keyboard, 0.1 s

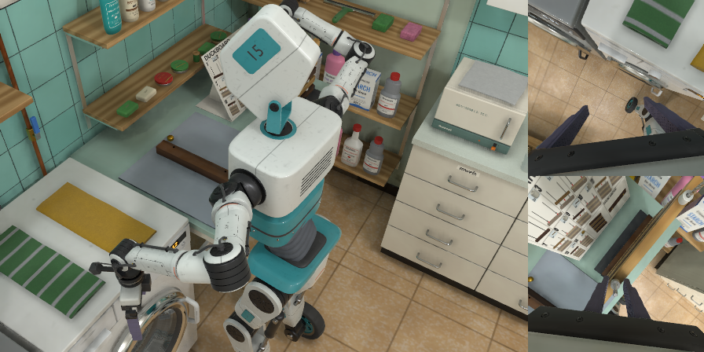R 127 1165 1761, 0 100 8, 100 0 -2, 34. L -278 1307 771, 0 100 -1, -9 1 100, 128. Base. Camera 2254, 3 71 71, 100 -5 0

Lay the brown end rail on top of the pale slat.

R> r5 s8
